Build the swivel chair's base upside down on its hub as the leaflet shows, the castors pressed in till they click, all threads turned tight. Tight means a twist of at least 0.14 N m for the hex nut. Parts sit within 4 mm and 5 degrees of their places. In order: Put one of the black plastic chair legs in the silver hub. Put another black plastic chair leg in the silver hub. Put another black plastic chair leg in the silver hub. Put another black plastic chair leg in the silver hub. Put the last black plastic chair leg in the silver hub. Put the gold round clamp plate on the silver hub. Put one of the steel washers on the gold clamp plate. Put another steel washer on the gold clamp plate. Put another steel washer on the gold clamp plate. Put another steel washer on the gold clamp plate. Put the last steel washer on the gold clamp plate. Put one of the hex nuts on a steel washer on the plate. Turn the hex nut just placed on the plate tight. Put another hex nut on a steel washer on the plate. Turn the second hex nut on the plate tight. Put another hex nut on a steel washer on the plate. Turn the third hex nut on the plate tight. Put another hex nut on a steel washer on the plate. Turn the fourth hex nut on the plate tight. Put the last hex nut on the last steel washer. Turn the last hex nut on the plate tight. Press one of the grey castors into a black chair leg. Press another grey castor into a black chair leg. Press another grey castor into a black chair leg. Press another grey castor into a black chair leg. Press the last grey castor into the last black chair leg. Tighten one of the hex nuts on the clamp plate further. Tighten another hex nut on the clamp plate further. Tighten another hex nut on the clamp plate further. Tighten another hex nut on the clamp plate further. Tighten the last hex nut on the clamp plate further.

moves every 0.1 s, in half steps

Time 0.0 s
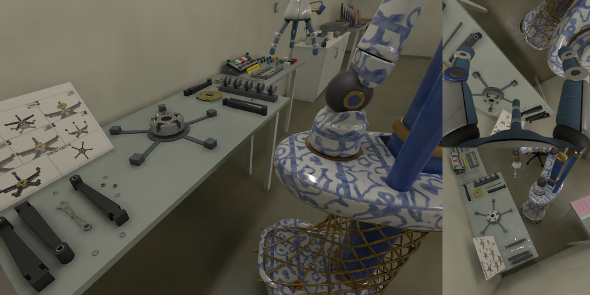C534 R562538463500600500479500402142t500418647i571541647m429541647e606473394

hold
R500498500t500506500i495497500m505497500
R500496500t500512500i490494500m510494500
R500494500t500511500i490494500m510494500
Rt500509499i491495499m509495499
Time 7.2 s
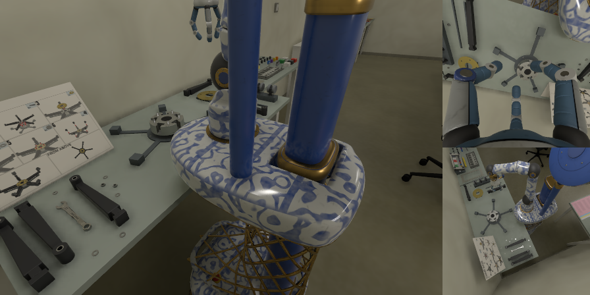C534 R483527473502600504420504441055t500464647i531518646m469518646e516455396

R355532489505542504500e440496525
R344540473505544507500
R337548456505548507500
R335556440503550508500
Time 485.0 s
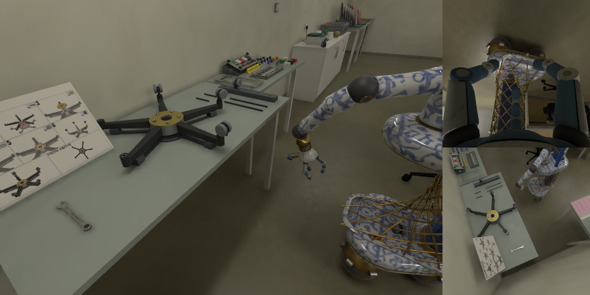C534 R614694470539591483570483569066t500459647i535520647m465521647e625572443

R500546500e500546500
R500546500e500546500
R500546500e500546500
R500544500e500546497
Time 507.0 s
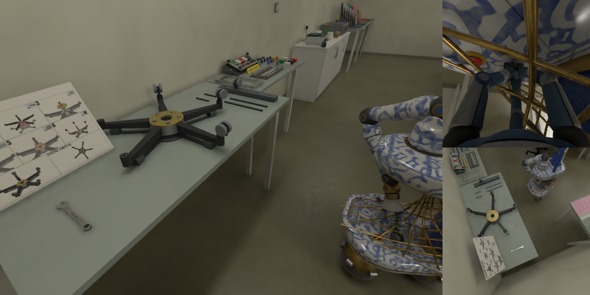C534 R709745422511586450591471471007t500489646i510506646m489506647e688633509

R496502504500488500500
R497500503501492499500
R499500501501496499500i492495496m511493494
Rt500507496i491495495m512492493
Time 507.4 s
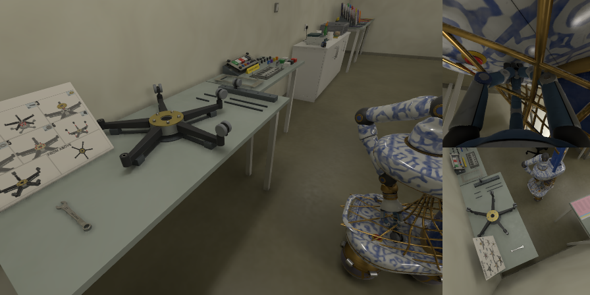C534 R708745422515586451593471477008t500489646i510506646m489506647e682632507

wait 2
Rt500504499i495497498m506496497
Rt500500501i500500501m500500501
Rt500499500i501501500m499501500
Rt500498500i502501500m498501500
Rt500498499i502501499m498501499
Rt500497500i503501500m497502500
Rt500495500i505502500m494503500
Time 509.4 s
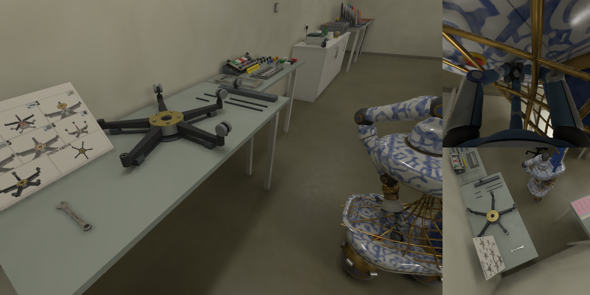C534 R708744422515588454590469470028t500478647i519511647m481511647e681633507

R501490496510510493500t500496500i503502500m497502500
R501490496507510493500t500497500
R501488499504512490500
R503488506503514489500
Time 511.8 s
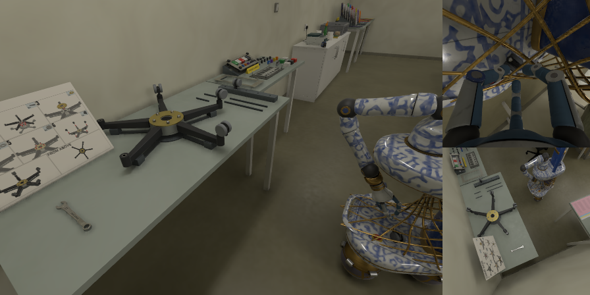C534 R703729429544577454519442421025t500479647i518510646m482510647e644612489

R490498502511524472500t500503499i497498499m504498499e414494356
R489500503511522474500t500500501i501500501m499500501
R496498501506514483500i501500501
hold
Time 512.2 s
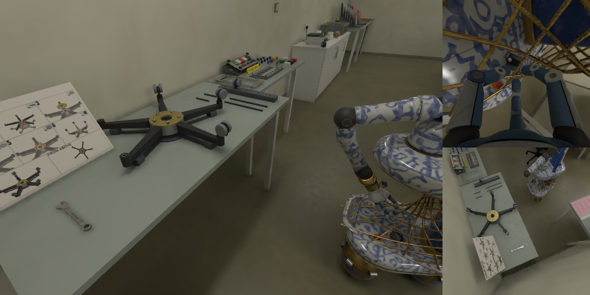C534 R701729429550572452498446416022t500481646i517509646m484509646e632611466

R501500501m499501500
hold
hold
R500510500e499510499
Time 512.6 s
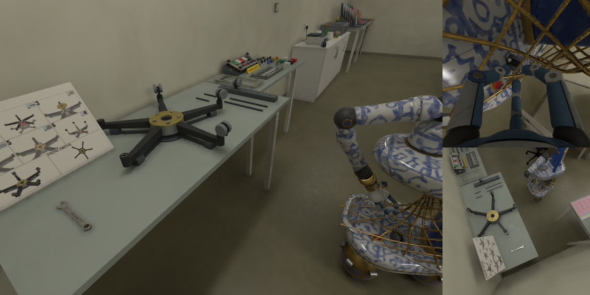C534 R701729429551571452497446416024t500480647i517510647m483510647e632612466

R500524500e499524499
R500536500e500536500
R500534500e500534500
R501522499e499522499
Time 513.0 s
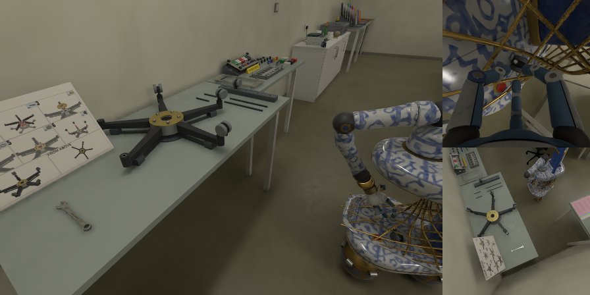C534 R701734429551571452497446416024t500480647i517510647m482510647e632618465

Re500508500
hold
hold
hold
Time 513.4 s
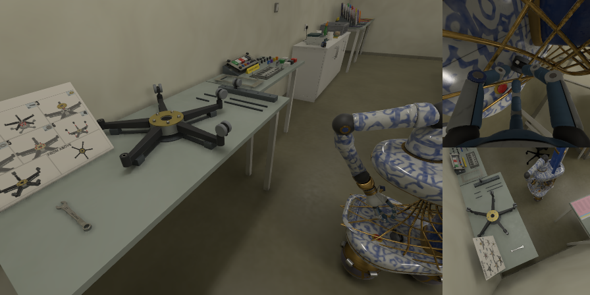C534 R702736429551571452497445416024t500480647i517510647m482510647e632619465

hold
R504506493501498499500m501500500
R511512486503496497500e494516469
R514514483501496496500e494522460
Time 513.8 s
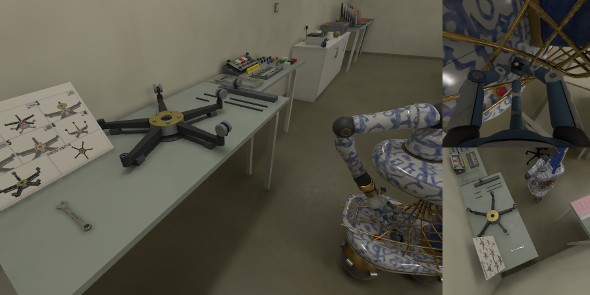C534 R703738427553571453498446416023t500480647i517510647m483510647e631621463

R514514483501496496500t500502500i499500500m501499500e497520466
R513514487501496499500t500501500e503520483
R510514493e504516499
R510512496500498503500t500501500i499499500e507514510
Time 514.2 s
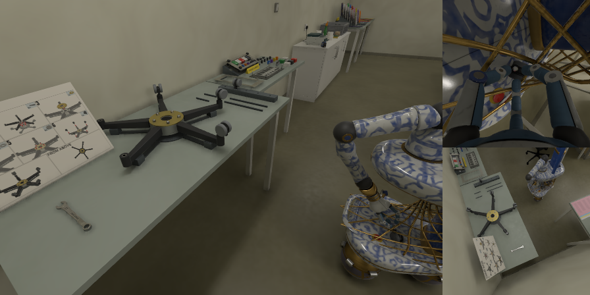C534 R706741425554571455499447415021t500481647i516510647m484509647e631625458

R510510496497498503500
R506506497
hold
hold
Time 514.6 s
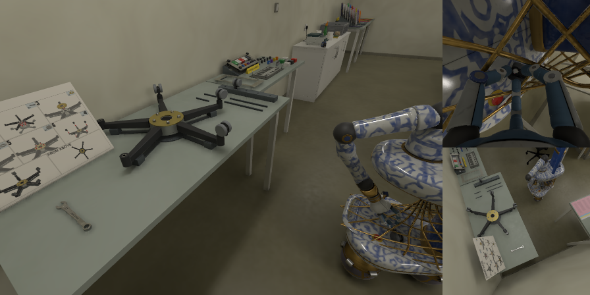C534 R707742424554571455500446416020t500482647i516509647m484509647e632627459

R503506497501502501500
R508512494501506501500
R510514493499506501500
R507512496499506501500
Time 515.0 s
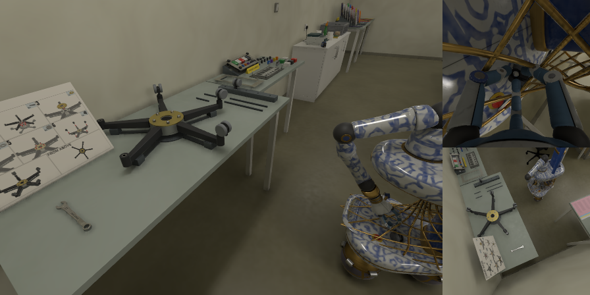C534 R708744423552571453498446416020t500482647i516509647m484509647e634629463

R503506497
hold
hold
Rt500503500i497499500m502499500
Rt500506500i496498500m504498500
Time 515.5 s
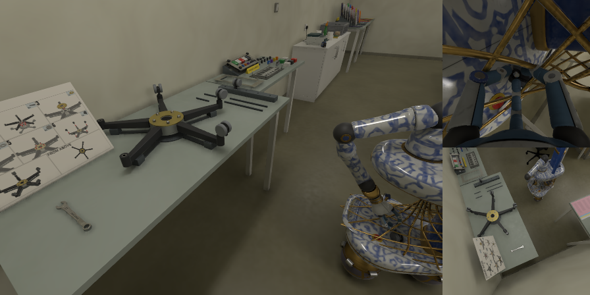C534 R708745423551571452497446416019t500483647i515509647m485509646e635630465

Ri495498500m504497500
Rt500506500i495497500m504497500
Rt500502500i499499500m505497500
Rt500504497i495497497m505497497
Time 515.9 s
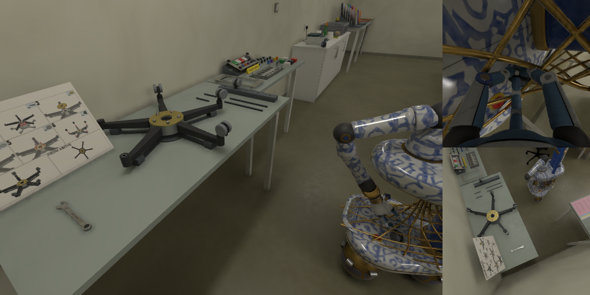C534 R708745423551571452497446416011t500488648i512507648m487508648e635630465

Rt500508495i489494493m510494494
Rt500512494i485491491m513492491
Ri486492492
hold
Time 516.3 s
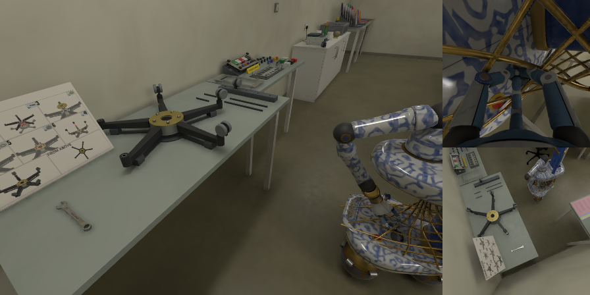C534 R708745423551571452497446416008t500489646i511507646m489507646e635630465

Rt500508495i488493493m509493494
Rt500506497i491492495m502499499
hold
R500498500503500500500i492492494
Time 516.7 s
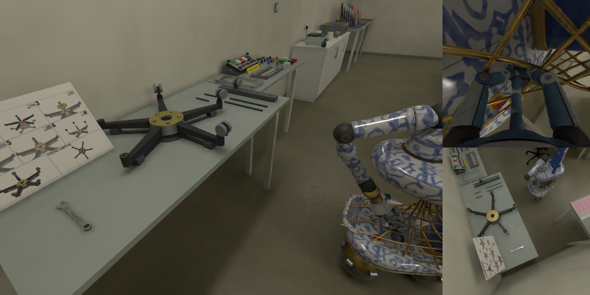C534 R708745423551571452497446416005t500489646i511508646m493504643e635630465

R496494504507496501500
R492490509511492500500
R489488511514490500500e481476470
R490486513516490498500e480474463
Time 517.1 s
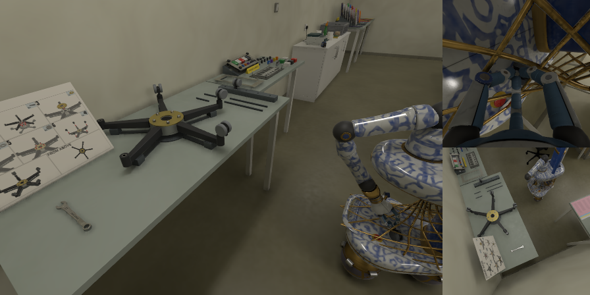C534 R707743424553575460501452412005t500489646i511507646m493504644e633626463

R493488516513490498500e480478449
R495492520510490496500t500507496i492490494m504499498e480484432
R495494523508490494500t500508496i491489494m505499498e482488427
R493494524510492493500t500509495i489488493m506498497e487490422
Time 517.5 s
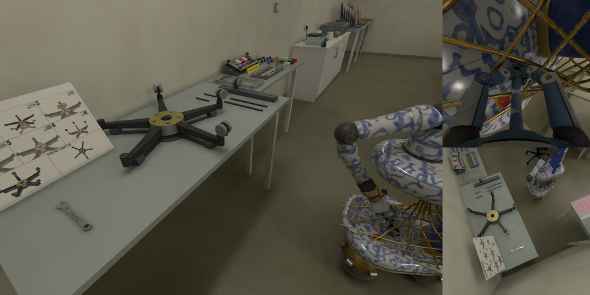C534 R706741429557576470506459409005t500489646i511507646m494504644e629623451

R496494524510492493500t500510495i488488492m506498497e492496394
R495494523507492496500e502504376
R492494517500496500500e505504426
R494496511492502503500e501502499
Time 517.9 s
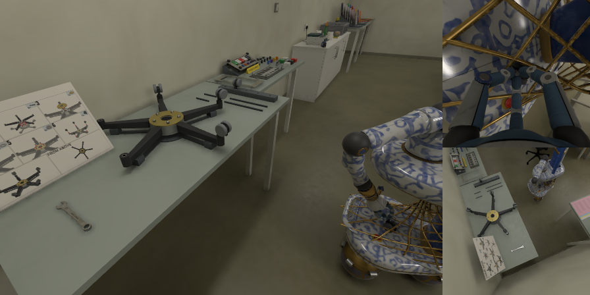C534 R705740433561576477510464407004t500489646i511507646m494504643e628622431

R497496509486504503500
R497496509484504504500
R494494509484504504500i488487491
R494492509486504503500
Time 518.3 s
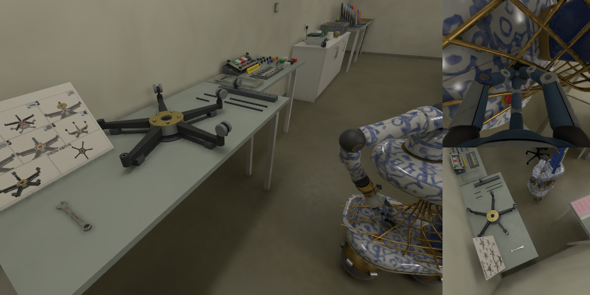C534 R704739435558574467508454412004t500489646i511507646m494504643e628623439

R490484510489502500500
R487476513493500501500
R486472514
R486470514497500500500
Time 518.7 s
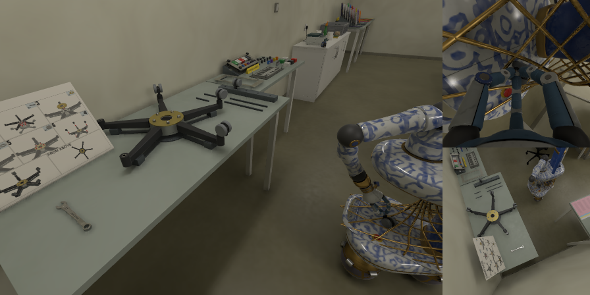C534 R701735437557573462508449414004t500489646i511507646m494504643e627619443

R485470516
R485470516497500500500t501510495i489487491m504499498
R485470516496500499500
R485472516
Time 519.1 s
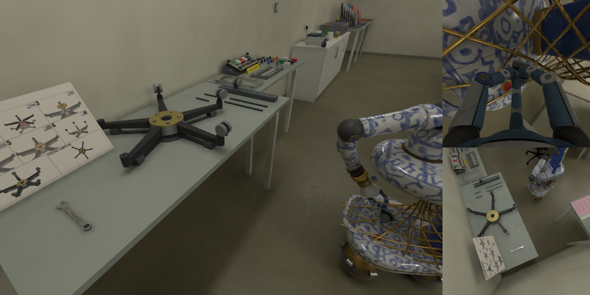C534 R698729441557572461508448415004t500489646i511506646m494504643e626613443

R486472514497498500500
R486472514497498500500
R492482509
hold
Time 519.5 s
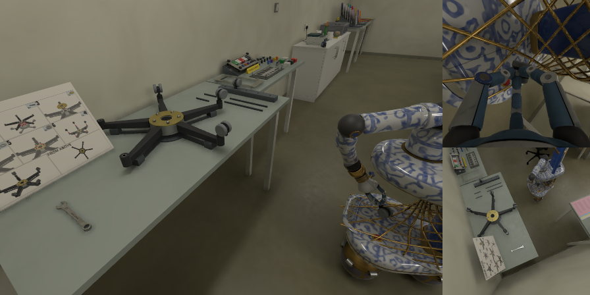C534 R695724443557572460509446416004t500489646i512506646m494504643e625608443

hold
hold
R500496500
R500490500t501509495m503499499e500492500
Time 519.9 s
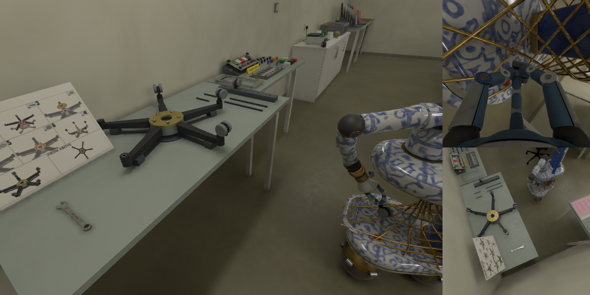C534 R695724443557571460509446416004t500489646i512506646m494504643e625608443

R500480500e500482497
R500472500e500472497
R500462500e501464501
R500454500e500454503
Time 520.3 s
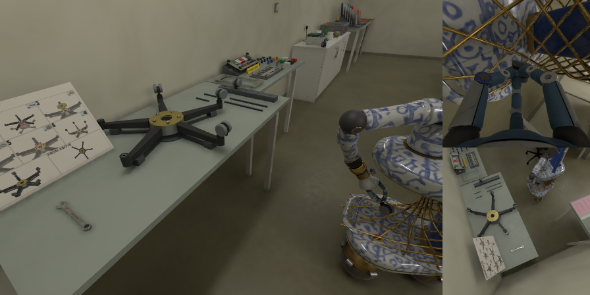C534 R695719444557572460509446416004t500489646i512506646m494504644e625603443

R500446500e500448500
R500444500e500448500
R500448500t501510495m502499498e500450500
R500450500t501510495e500452500
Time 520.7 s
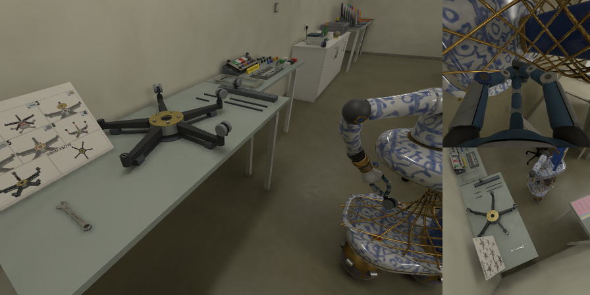C534 R695708444557572460509446416004t500489646i512506646m494504644e625591443

R500456500t501509496e500458500
R500460500t501509495m502500499e500462500
R500464500t501510495e500466500
R500468500t501510495e500468500
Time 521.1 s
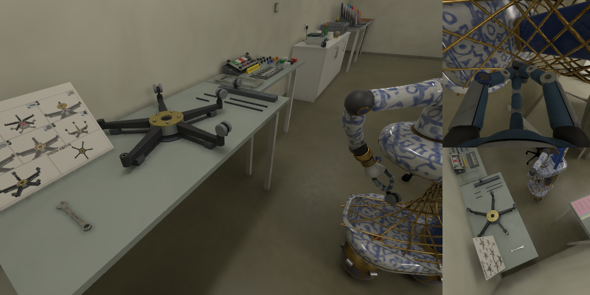C534 R695698444557572460509446416005t500489646i511506646m494504643e625583443

R500466500t501510495e501470499
R500462500t501509495e501466499
R500458500t501509495i488487490e500460500
R500464500t501510495e500464500
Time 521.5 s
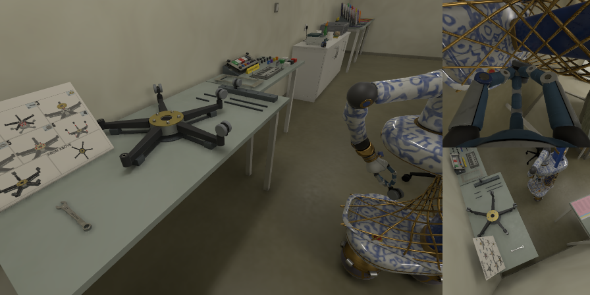C534 R695690444557571460509446416005t500489646i511506646m494504643e625575442

R500462500t501510495e501464501
R500458500t501510496e501460501
R500454500t501510496e500454500
R500454500t501510495e500454500
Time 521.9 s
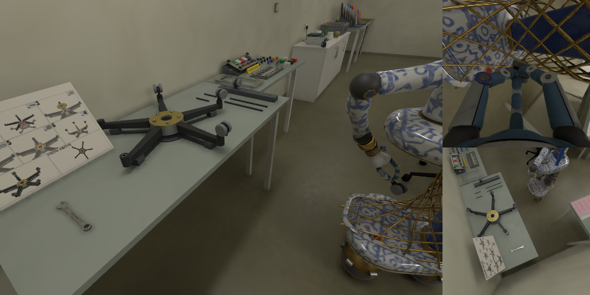C534 R695681444557571460509446416005t500489646i511506646m494504643e625567442

R500454500t501510495m502499500e500454500
R500452500t501510495e500454500
R500456500t501510495m502499499e500458500
R500460500t501510495e501462501
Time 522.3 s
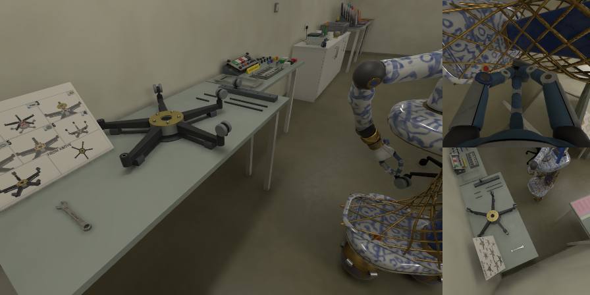C534 R695672444557572460509446416004t500489646i511506646m494504644e625557442

R500462500t501510495i488487491e501462501
R500464500t501510495e501466501
R501472501t501510495e501474501
R501482501t501510495e501484504
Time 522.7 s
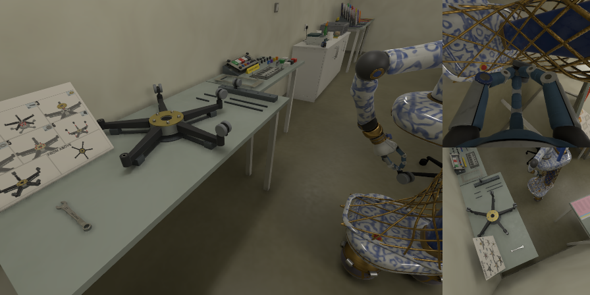C534 R695665444557571460509446416004t500489646i511506646m494504644e625550443

R500492500t501510495e501496499
Rt501510495
Rt501510495
Rt501510495
Rt501510495
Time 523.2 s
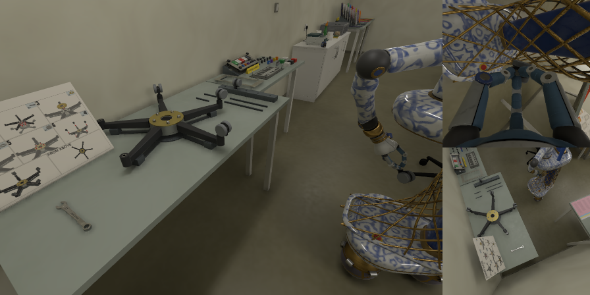C534 R695664444557571460509446416004t500489646i511506646m494504644e625549442

R497498500499500501500t501510495m501499499
R486496506496494507500t501510495
R476494513493488510500t501510495
R472492514490484513500t501510495
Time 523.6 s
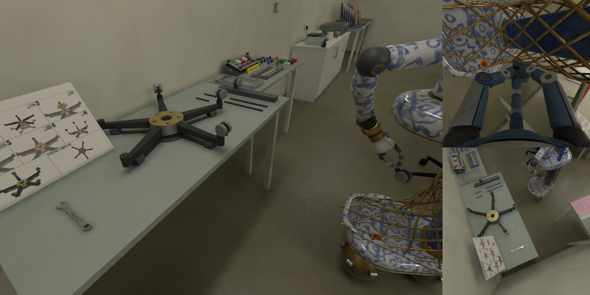C534 R692663445556573461516444419005t500489646i511506646m494504643e625547443

R468490513492482514500t501510495
R465490513490482516500t501510495
R463490514490480516500t501510495
R463488514490478516500t501510495
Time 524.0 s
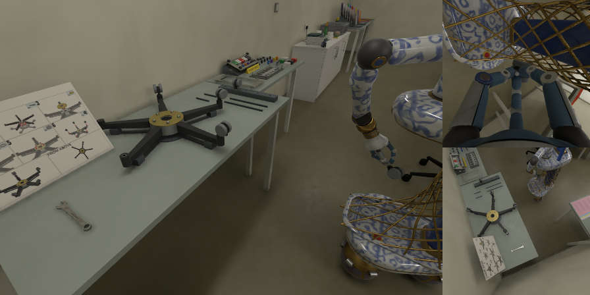C534 R684662448553577463534441426005t500489646i511506646m494504643e625542444

R462486513489478517500t501510495
R461486512489478517500t501510495
R459484513490476518500t501510495
R458482512490474518500t501510495
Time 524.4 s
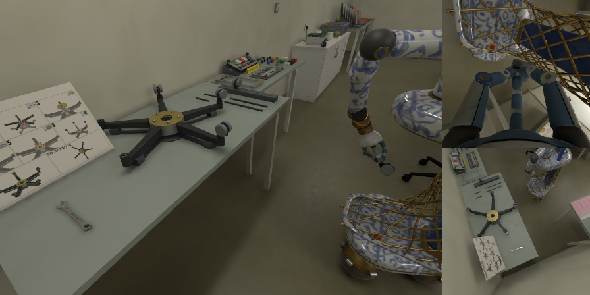C534 R676659451549580466551442437005t500489646i511506646m494504643e625534445

R458480509490474518500t501510495
R458480509490472518500t501510495
R458478506490472518500t501510495
R456476505490470518500t501510495
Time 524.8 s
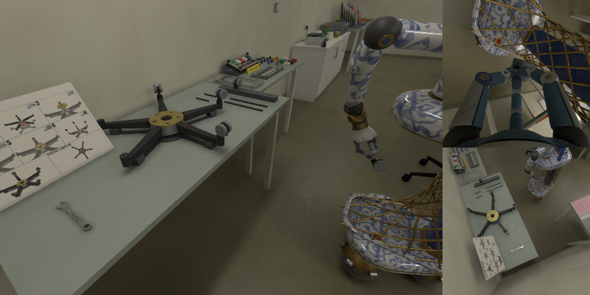C534 R666654453543585470572447455005t500489646i511506646m494504643e626526445

R456474505490470518500t501510495m501499500
R456474502490468518500t501510495
R458472500490468518500t501510495
R456470499490468518500t501510495
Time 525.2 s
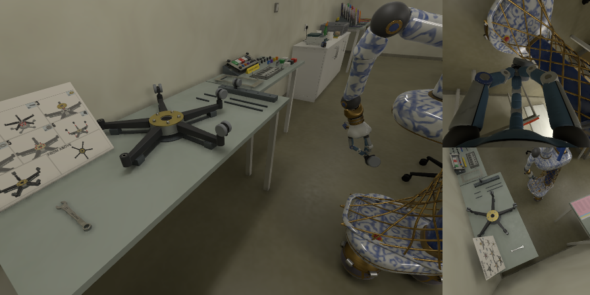C534 R657649453538589473587456477005t500489646i512506646m494504644e627517443

R456470496492468517500t501510495
R455468495493466518500t501510495i488488491
R456466493493466518500t501510495
R458464492493466518500t501510495
